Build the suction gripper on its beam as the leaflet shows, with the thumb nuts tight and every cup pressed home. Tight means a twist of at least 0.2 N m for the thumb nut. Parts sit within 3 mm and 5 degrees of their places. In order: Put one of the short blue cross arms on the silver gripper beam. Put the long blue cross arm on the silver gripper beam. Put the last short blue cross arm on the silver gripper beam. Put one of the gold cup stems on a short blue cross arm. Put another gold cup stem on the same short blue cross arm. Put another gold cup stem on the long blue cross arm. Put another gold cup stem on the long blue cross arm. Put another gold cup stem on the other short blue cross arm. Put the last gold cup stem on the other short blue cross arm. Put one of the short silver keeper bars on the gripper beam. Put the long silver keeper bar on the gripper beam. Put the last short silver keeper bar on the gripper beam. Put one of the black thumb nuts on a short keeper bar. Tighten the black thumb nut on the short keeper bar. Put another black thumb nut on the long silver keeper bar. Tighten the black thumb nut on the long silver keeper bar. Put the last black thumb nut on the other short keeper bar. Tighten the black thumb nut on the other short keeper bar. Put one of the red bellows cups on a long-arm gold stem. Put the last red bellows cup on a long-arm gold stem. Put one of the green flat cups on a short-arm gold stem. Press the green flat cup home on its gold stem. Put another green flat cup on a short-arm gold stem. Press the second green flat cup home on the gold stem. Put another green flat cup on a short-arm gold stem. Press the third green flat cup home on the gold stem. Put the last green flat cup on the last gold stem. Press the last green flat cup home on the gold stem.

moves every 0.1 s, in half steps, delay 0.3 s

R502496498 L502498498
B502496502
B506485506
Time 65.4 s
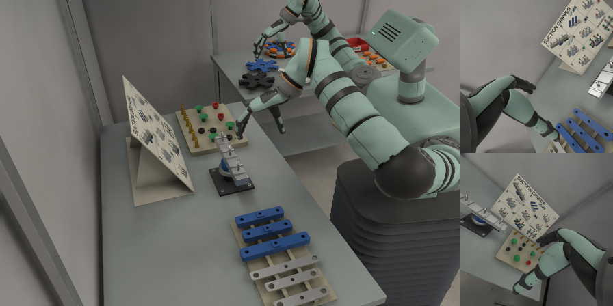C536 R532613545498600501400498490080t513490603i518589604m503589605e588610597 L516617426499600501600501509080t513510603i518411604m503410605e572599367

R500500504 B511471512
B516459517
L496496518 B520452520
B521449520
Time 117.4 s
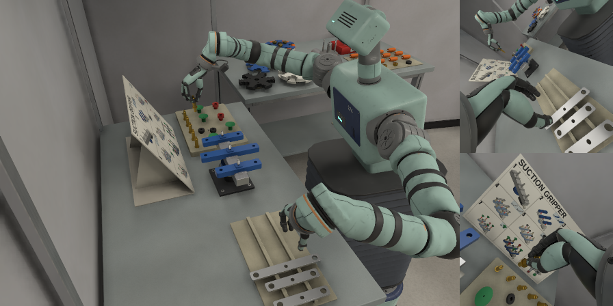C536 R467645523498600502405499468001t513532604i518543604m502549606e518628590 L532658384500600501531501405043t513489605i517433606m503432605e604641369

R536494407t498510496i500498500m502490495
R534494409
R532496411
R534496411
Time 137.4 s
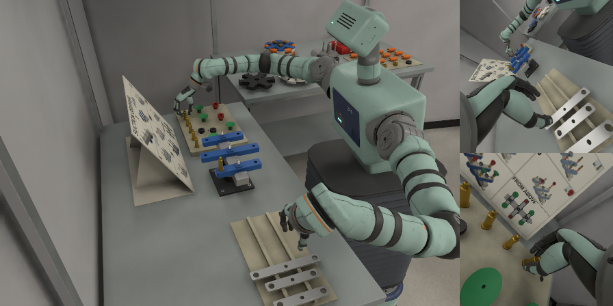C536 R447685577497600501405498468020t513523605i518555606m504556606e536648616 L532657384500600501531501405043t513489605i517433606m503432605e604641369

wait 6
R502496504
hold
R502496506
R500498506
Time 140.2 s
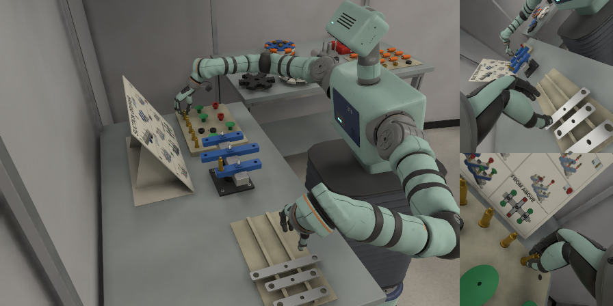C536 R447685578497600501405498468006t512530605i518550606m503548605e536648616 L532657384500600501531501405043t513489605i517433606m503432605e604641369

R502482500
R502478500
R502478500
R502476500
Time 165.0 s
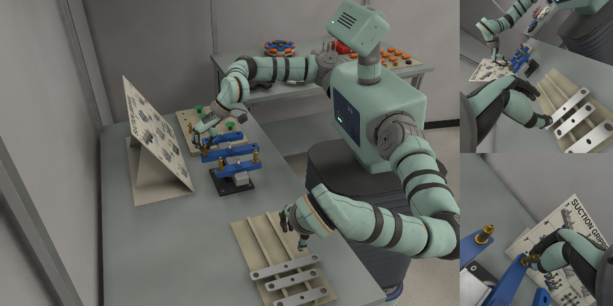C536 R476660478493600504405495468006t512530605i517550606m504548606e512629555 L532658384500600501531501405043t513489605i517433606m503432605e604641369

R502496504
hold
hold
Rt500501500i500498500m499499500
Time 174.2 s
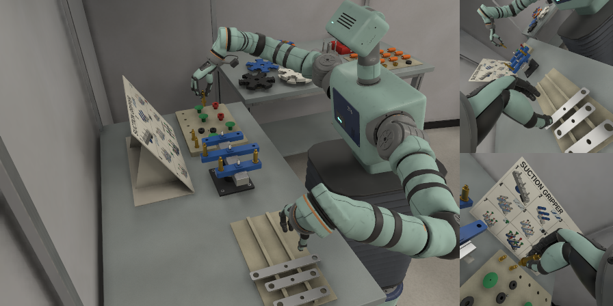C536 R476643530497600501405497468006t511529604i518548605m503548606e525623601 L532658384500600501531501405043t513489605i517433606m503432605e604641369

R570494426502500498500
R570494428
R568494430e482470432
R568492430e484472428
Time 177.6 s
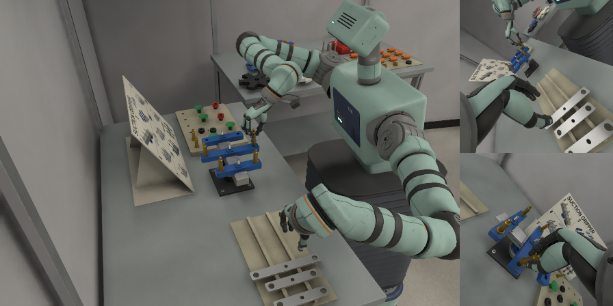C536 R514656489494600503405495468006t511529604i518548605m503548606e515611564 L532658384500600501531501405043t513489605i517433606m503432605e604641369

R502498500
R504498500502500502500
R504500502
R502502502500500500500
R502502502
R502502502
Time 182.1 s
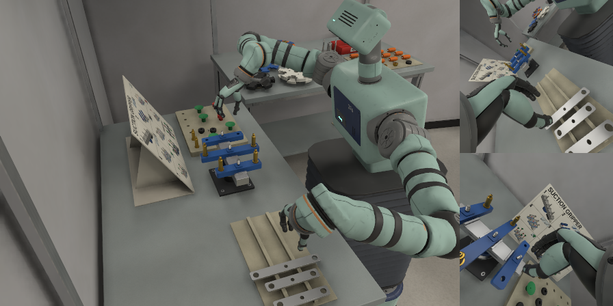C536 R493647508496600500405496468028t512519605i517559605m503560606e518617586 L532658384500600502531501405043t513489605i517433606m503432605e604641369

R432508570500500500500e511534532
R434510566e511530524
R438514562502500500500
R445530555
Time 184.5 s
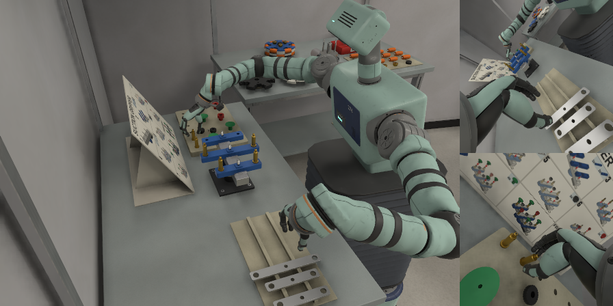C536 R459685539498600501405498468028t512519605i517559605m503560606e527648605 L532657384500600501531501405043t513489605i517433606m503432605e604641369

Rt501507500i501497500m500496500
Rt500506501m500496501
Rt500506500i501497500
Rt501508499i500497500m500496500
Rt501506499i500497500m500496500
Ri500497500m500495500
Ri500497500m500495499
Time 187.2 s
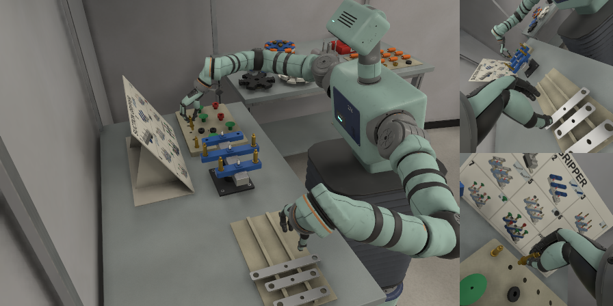C536 R459666539497600501405498468005t513533604i517553606m503549606e525638604 L532657384500600501531501405043t513489605i517433606m503432605e604641369

R537426477
R555440465500500502500
R569460454
R577478448500500502500
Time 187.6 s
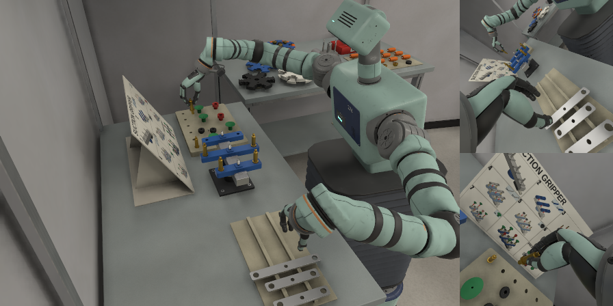C536 R462650537497600501405498468005t514533604i517553606m503549606e525630602 L532658384500600501531501405043t513489605i517433606m503432605e604641369

R581488446
R583492446498498502500
R583496446
R579498448
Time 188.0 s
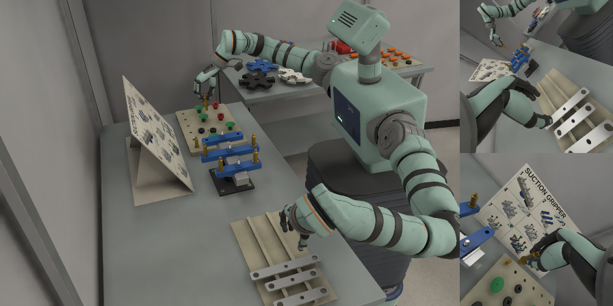C536 R477643527495600501405496469005t514533604i517553606m503549606e524623600 L532658384500600501531501405043t513489605i517433606m503432605e604641369

R573500450500500500500
R563506456
R543520473498500500500
R524534487
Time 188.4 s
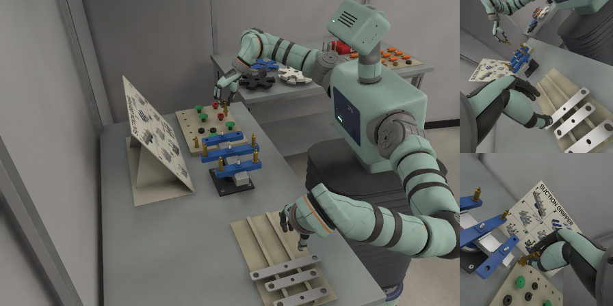C536 R495643514493600501405494468005t514533604i517553606m503548606e522617594 L532658384500600501531501405043t513489605i517433606m503432605e604641369

R508536498
R500532502e490532496
R500524502
R500516502
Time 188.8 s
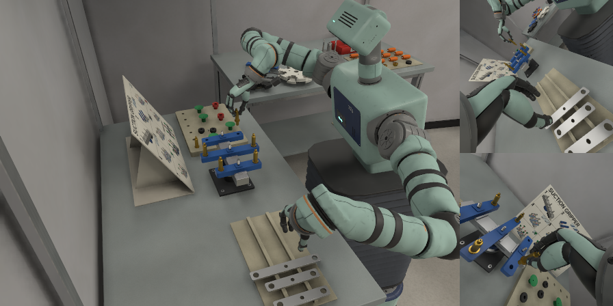C536 R502649509493600500405493468005t514533604i517553606m503548606e519616588 L532658384500600501531501405043t513489605i517433606m503432605e604641369

R502508500
R504506502
R502502502
hold
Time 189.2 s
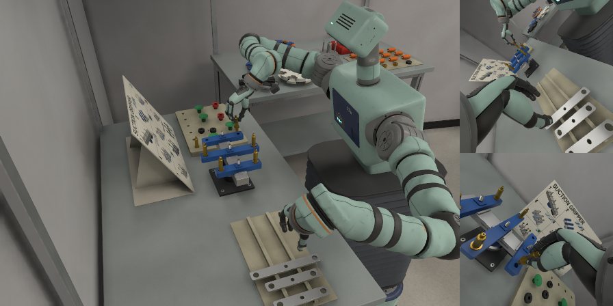C536 R502654509493600500405494468005t514533604i517553606m503548606e518619588 L531658384500600502531501405043t513489605i517433606m503432605e604641369

hold
hold
hold
R504498504500500502500
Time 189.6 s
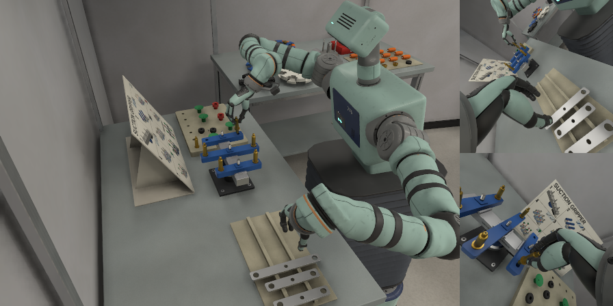C536 R502655508493600500405494468005t514533604i517553606m503548606e518620588 L532658384500600501531501405043t513489605i517433606m503432605e604641369

hold
R504498502502500504500
R506500502502500506500
R508500504502500506500
R508500504502500504500
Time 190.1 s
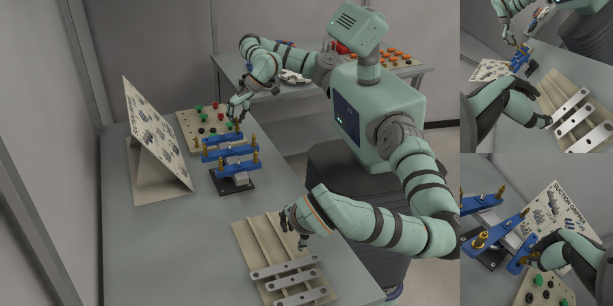C536 R502655509492600500405493468005t514533604i517553606m503548606e518620588 L532658384500600501531501405043t513489605i517433606m503432605e604641369

R506500502500500504500
hold
hold
hold
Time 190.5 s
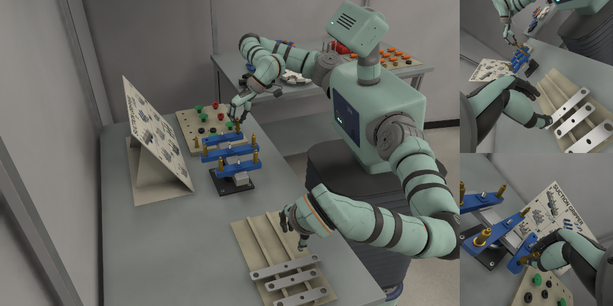C536 R503656509488599502406490468005t514533604i517553606m503548606e518619587 L532658384500600501531501405043t513489605i517433606m503432605e604641369

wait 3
R502498504502500500500
R502500504
R502502502
R502504502
R502504502
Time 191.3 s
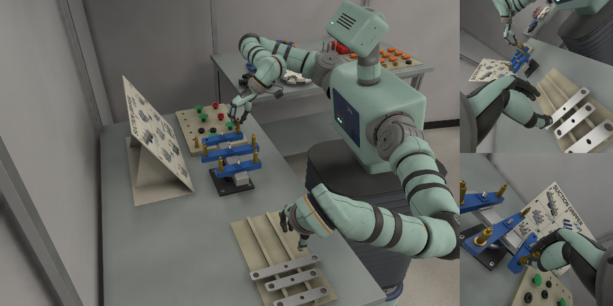C536 R503656509488599503406489468005t514533604i517553606m503548606e518619587 L532658384500600501531501405043t513489605i517433606m503432605e604641369

R502502502
hold
hold
hold
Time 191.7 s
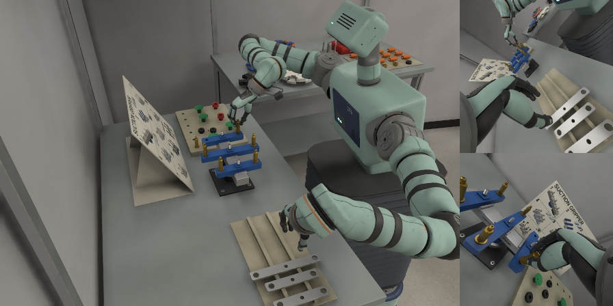C536 R503657509488599503406489468005t514533604i517553606m503548606e518620587 L532658384500600501531501405043t513489605i517433606m503432605e604641369

R502500504
R502504504
R502506504498500500500
R502504504
R502504504
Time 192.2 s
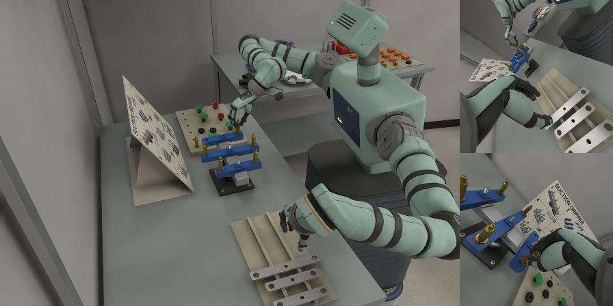C536 R503658509488599503406489468005t514533604i517553606m503548606e518621587 L532658384500600501531501405043t513489605i517433606m503432605e604641369

R502504502498500500500
hold
hold
hold
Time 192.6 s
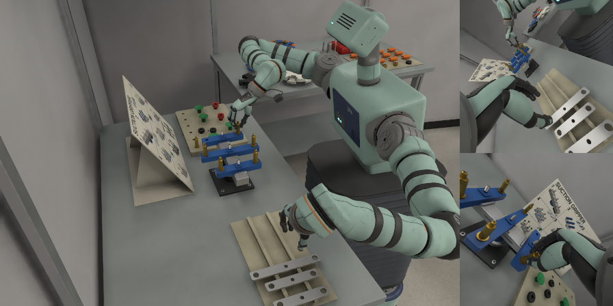C536 R503660509488599502406489468005t514533604i517553606m503548606e518622588 L532658384500600501531501405043t513489605i517433606m503432605e604641369

Rt499499500i500498499m501500500
Rt500499500i500499500m500499500
Ri500501500m500501500
Rt500499500i500502500m500502500
Rt500498500i500503500m500503500
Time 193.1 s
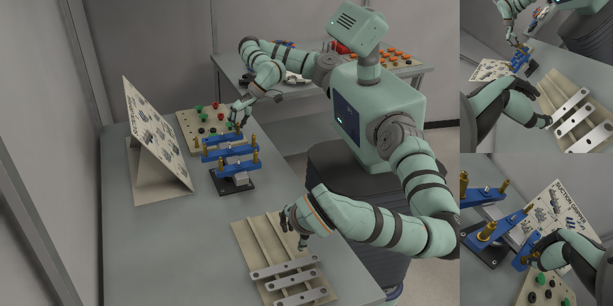C536 R503660509488599501406489468006t514532604i518554606m503548606e518622588 L532658384500600501531501405043t513489605i517433606m503432605e604641369

Rt500497500i500503500m500504500
Rt500490500i500507500m500509500
Rt500489500m500509500
Rt499491500i500502500m500506500
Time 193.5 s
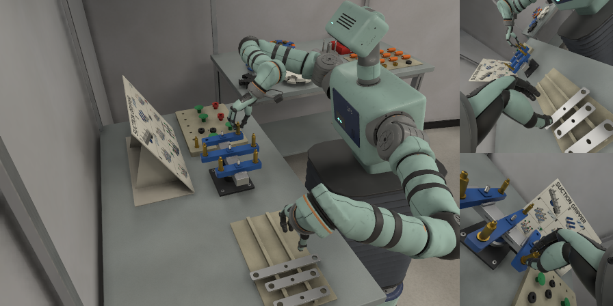C536 R503660509488599501406489468010t514531604i518556606m503551606e518622588 L532658384500600501531501405043t513489605i517433606m503432605e604641369

R502494502
R502488502i500498500
R502474502i500499499
R502460502
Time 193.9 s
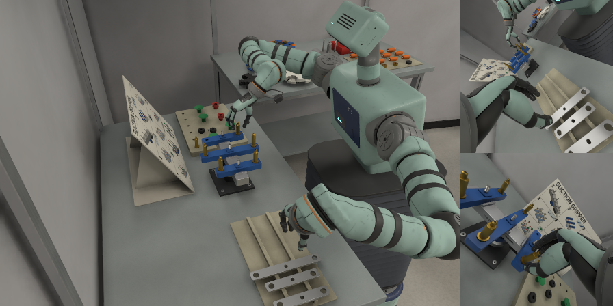C536 R503660509488599501406489468027t513520604i518561606m503559606e518622588 L532658384500600501531501405043t513489605i517433606m503432605e604641369

R498448504
R492438508
R468452517500500498500
R439478528500500496500
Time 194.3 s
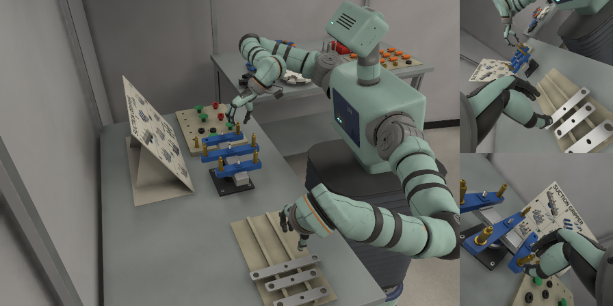C536 R503654509488599501406489468028t513519604i518560605m503560606e519617588 L532658384500600501531501405043t513489605i517433606m503432605e604641369

R419498536500500494500e501544526
R413510540500500494500e499550520
R413516540498500494500
R415518540498500496500
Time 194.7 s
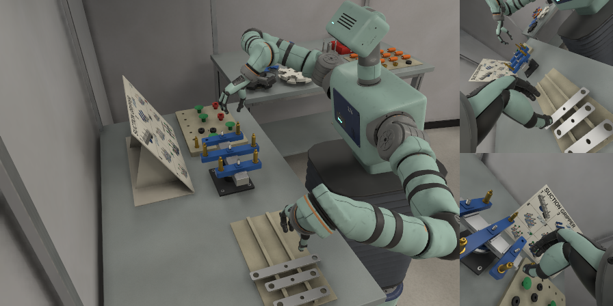C536 R496646512490599502406491468028t513519604i518560605m503560606e520617591 L532658384500600502531501405043t513489605i517433606m503432605e604641369

R423524538500500496500
R433536534
R449550525500502500500
R468562517
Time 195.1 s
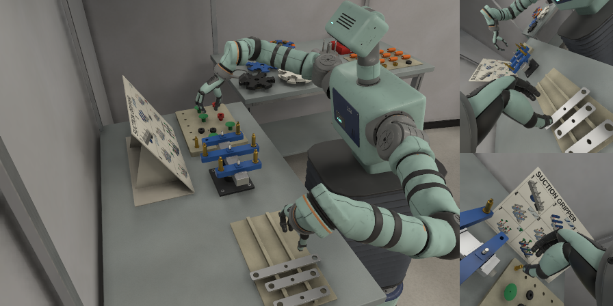C536 R476650520495600501405496468028t513519604i518560605m503560606e520626595 L532658384500600501531501405043t513489605i517433606m503432605e604641369

R486566508500500500500
R496564504
R502558502
R502550502
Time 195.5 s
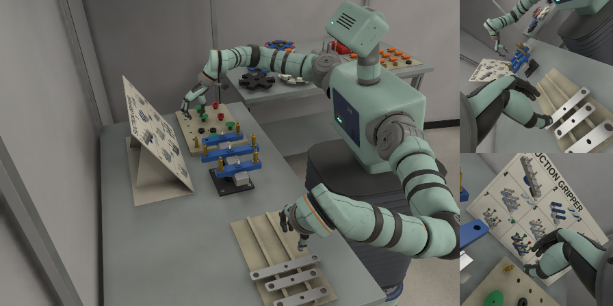C536 R464661526498600501405498468028t513519604i518560605m503560606e520634596 L532658384500600501531501405043t513489605i517433606m503432605e604641369

R502540502
R502530502
R502524502
R502522502
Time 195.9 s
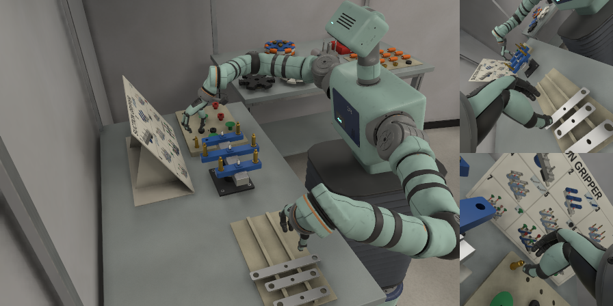C536 R464675526498600501405498468028t513519604i518560605m503560606e521642597 L532657384500600501531501405043t513489605i517433606m503432605e604641369

R502520502
R502520502
R502518502
R500514504
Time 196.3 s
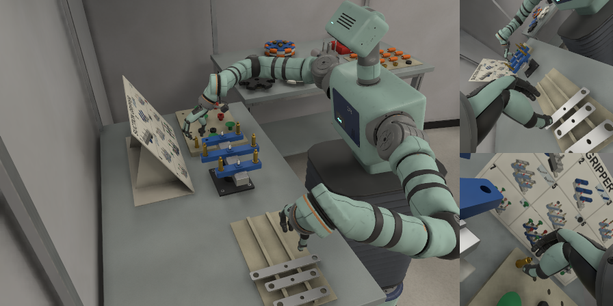C536 R464681526498600501405498468028t513519604i518560605m503560606e521645597 L532658384500600501531501405043t513489605i517433606m503432605e604641369

R500506504
R502500502
hold
hold
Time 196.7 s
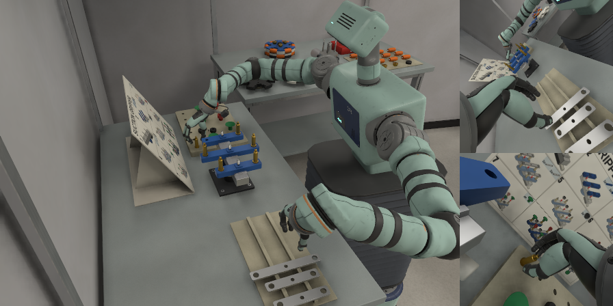C536 R463685526498600501405498468028t513519604i518560605m503560606e522647598 L532658384500600501531501405043t513489605i517433606m503432605e604641369

hold
Rt501507500i500497500m500496500
Rt500506501i501497501m500496501
Rt500506501i501497501
Rt500507500i500497501m500496501
Rt501506499i500497500m500495499
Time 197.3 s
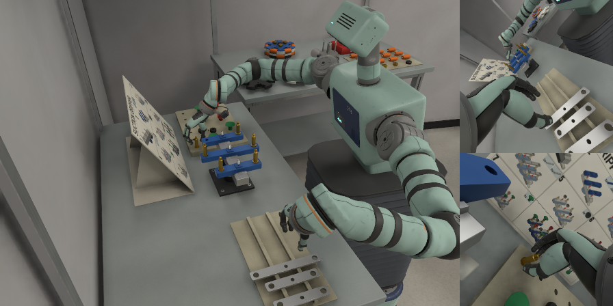C536 R463686526498600501405498468021t513523605i518558605m503557606e522648597 L532658384500600501531501405043t513489605i517433606m503432605e604641369

Ri500496500m500495499
Ri500496500m500495499
Rt500501500i499496499m501496499
Ri499496499
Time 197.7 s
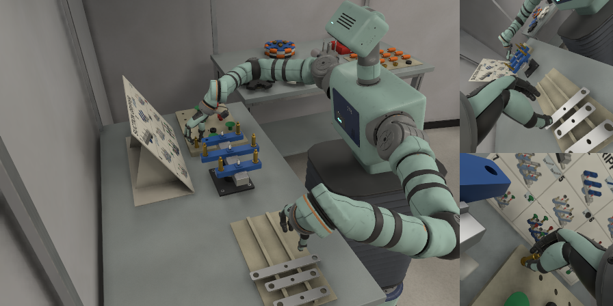C536 R463686526498600501405498468012t514529605i518555606m503553606e522648597 L532658384500600501531501405043t513489605i517433606m503432605e604641369

Ri499496499
Rt500503500i500496500m500498500
Rt499505499m499497500
R502496502t499506498i501496499
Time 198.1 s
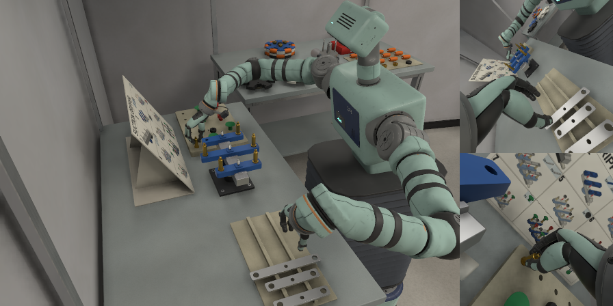C536 R463686526498600501405498468008t514529605i518551606m504549605e522648597 L532658384500600501531501405043t513489605i517433606m503432605e604641369

R502492502i500494498m499497499
R502488502t499504498i500495498m500498498
R502484502t499505498m501500498
R502480502
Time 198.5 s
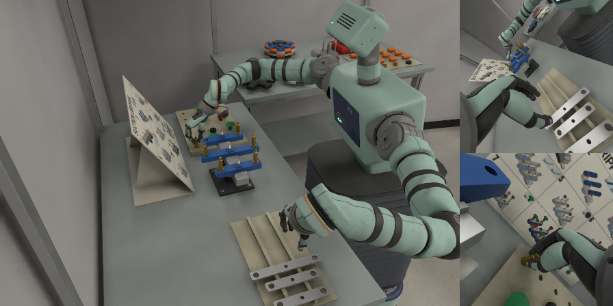C536 R463685526498600501405498468006t513530605i518550606m503547606e522647597 L532658384500600501531501405043t513489605i517433606m503432605e604641369

R502478502
R502476502
R502470502
R502462502
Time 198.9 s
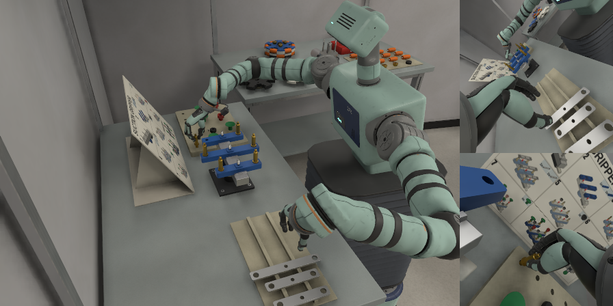C536 R463682526498600501405498468006t511530604i519549605m503548604e522645598 L532658384500600501531501405043t513489605i517433606m503432605e604641369

R502450502
R502438502
R500426500
R500416498
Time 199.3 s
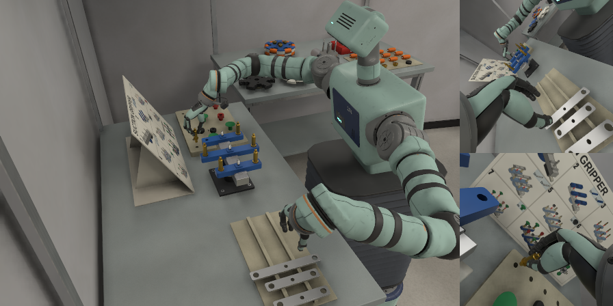C536 R463674526498600501405498468006t511530604i519549605m503548604e521641597 L532658384500600501531501405043t513489605i517433606m503432605e604641369

R504410494
R510412486
R517422468
R527432449
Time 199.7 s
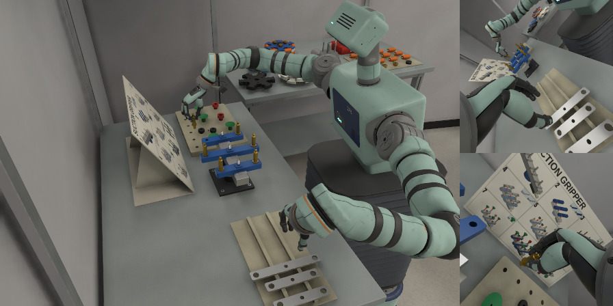C536 R463659526498600501405498468006t511530604i519549605m503548604e520635596 L532658384500600501531501405043t513489605i517433606m503432605e604641369

R536452433
R542474423498500500500
R540492427
R534508439
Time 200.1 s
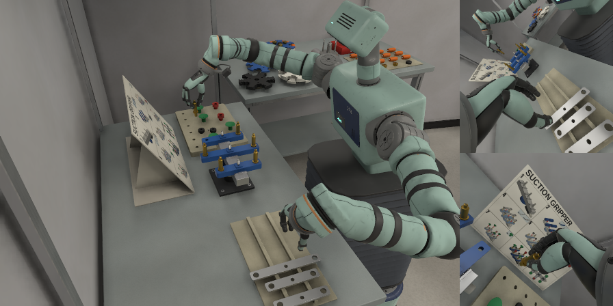C536 R468643517498600501405498468006t511530604i519549605m503548604e518624589 L532657384500600501531501405043t513489605i517433606m503432605e604641369

R521524463
R510534484
R504536496
R504532500
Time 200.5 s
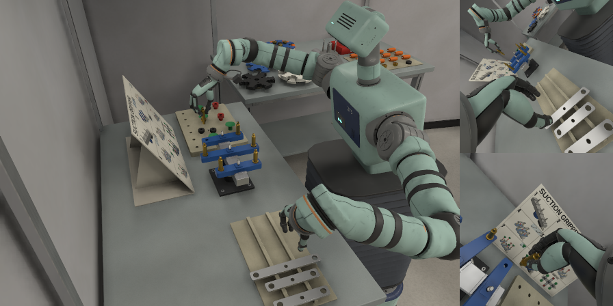C536 R475644501498600501405498468006t511530604i519549605m503548604e515620578 L532658383500600501531501405043t513489605i517433606m503432605e604641369

R504524502
R502516504
R502514504
R502510502
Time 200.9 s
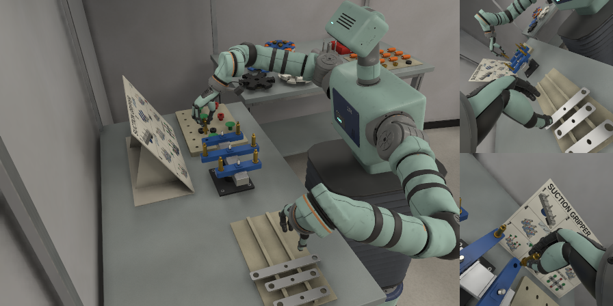C536 R476652500498600500405498468006t511530604i519549605m503548604e514625577 L532658384500600501531501405043t513489605i517433606m503432605e604641369

hold
hold
hold
hold
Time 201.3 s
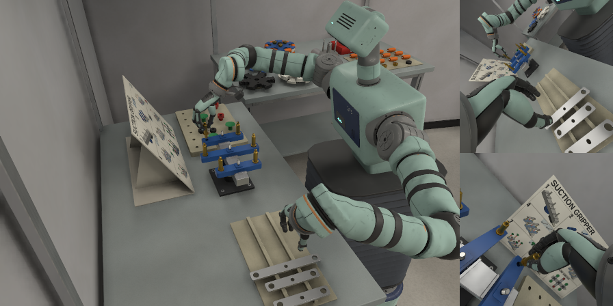C536 R476655500498600500405498468006t511530604i519549605m503548604e514627577 L532658384500600501531501405043t513489605i517433606m503432605e604641369

hold
R502498504e500512498
R502498504498500500500
R504500504496500502500
R504502504496500502500
R502500504496500500500
R504500504496500500500
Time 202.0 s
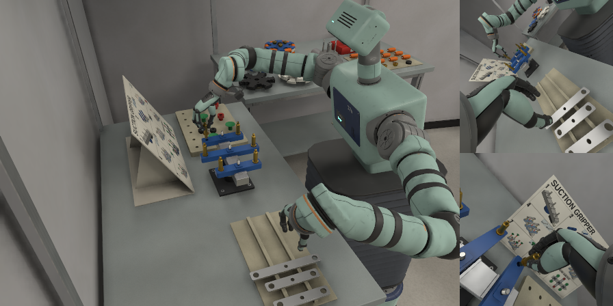C536 R476655500498600500405498468006t511530604i519549605m503548604e514628577 L532657384500600501531501405043t513489605i517433606m503432605e604641369

R504498504496500502500
R502498502
hold
hold
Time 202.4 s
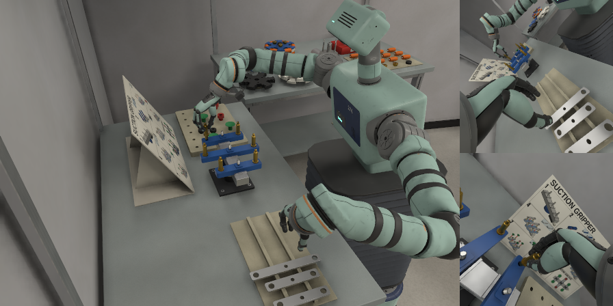C536 R476656500497600497405496468006t511530604i519549605m503548604e514629579 L532658384500600501531501405043t513489605i517433606m503432605e604641369

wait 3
R502498502
R502500502
R502502502
R502504502
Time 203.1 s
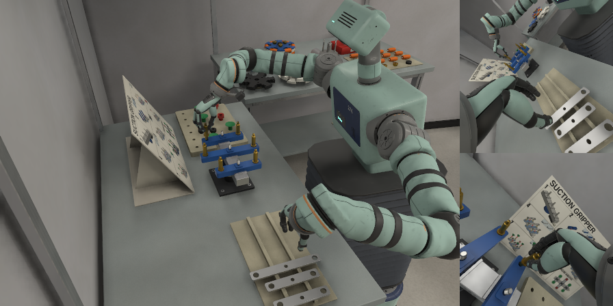C536 R476656500496600496405495468006t511530604i519549605m503548604e514630579 L532658384500600501531501405043t513489605i517433606m503432605e604641369

R502504502
R504502502
R504500502
hold
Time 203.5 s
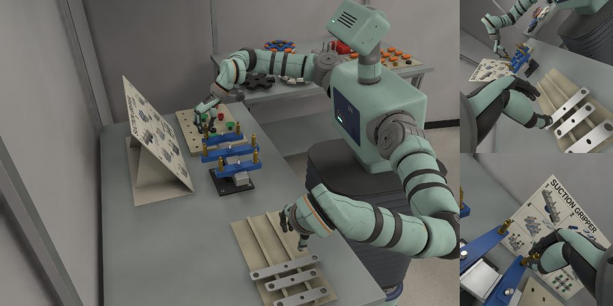C536 R476657500496600496405495468006t511530604i519549605m503548604e514630579 L532658384500600501531501405043t513489605i517433606m503432605e604641369

hold
R502498502498500500500
R500502502
R500504504
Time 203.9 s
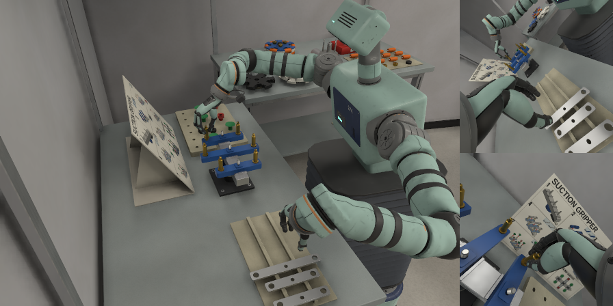C536 R476658500496600496405495468006t511530604i519549605m503548604e514631579 L532658384500600501531501405043t513489605i517433606m503432605e604641369

R502504504
R502504504
R502504504
hold
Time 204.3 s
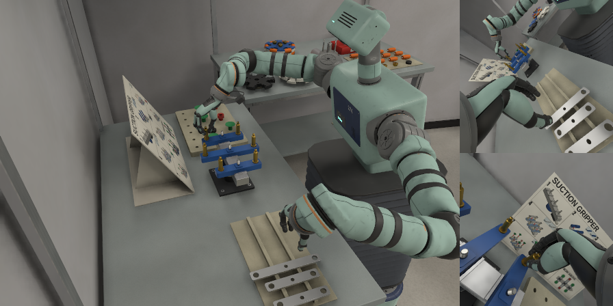C536 R476660500496600495405495468006t511530604i519549605m503548604e514632580 L532658384500600501531501405043t513489605i517433606m503432605e604641369

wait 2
Rt500501500i499500500m500500501
Rt500501500i500499500m500499500
Rt500499500i500501500m500501500
Rt500498500i500501500m500502500
